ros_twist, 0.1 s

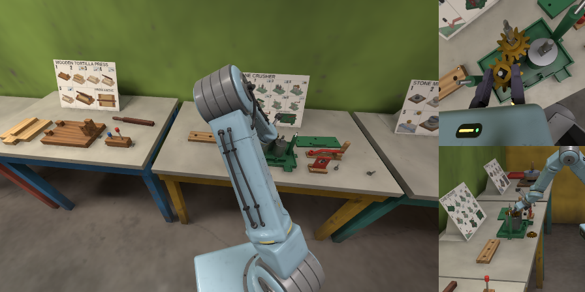R 558 -192 148, 55 -50 -67, -67 -74 0, 31. Base. Camera 19 166 696, 69 -16 -71, -22 -97 0

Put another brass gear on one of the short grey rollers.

twist: {linear: {x: 0.000, y: 0.009, z: -0.025}, angular: {x: 0.00, y: 0.00, z: 0.00}}
gripper: {position: 0.000}
cmd_vel: {linear: {x: 0.000, y: 0.000}, angular: {z: 0.00}}
